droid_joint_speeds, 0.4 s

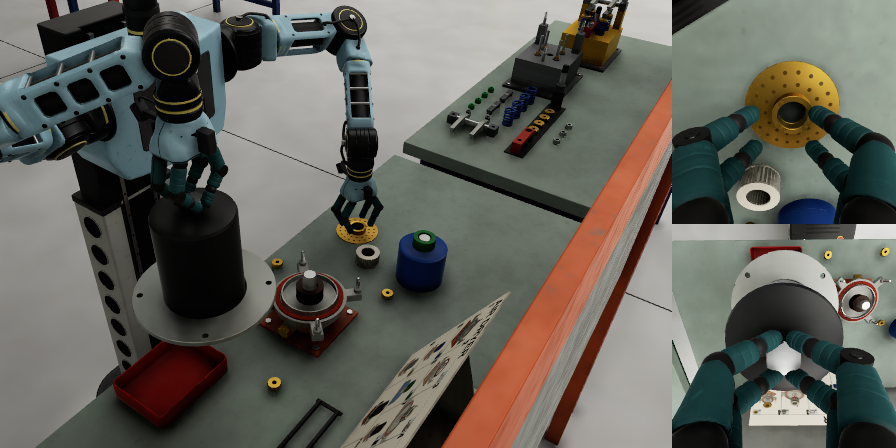R joints 133 56 -101 100 -62 110 137, 419 -260 449, 0 0 -100, 1 100 0, 3, tips 19 -9 130, 19 10 128, -19 9 127, -19 -9 127. L joints 87 72 -122 119 -110 60 117, 360 302 39, 0 0 -100, 43 90 0, 42, tips 19 29 130, 19 -29 131, -19 -29 131, -19 29 131. Torso joints 732. Base. Camera 971 -743 953, -43 67 -61, 83 56 3

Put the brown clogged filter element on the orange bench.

[0.00, 0.00, 0.00, 0.00, 0.00, 0.00, 0.00, 1.00, 0.000, 0.000, 0.000, 0.000, 0.000, 0.000, 0.000, 0.000, 0.000, 0.000, 0.000, 0.000, 0.17, -0.58, 0.18, 0.01, 0.27, 0.23, 0.48, 0.48, -0.001, -0.005, 0.001, 0.000, 0.005, 0.000, 0.000, 0.000, 0.000, 0.000, -0.003, 0.000, 0.001, 0.000, 0.000, 0.000]
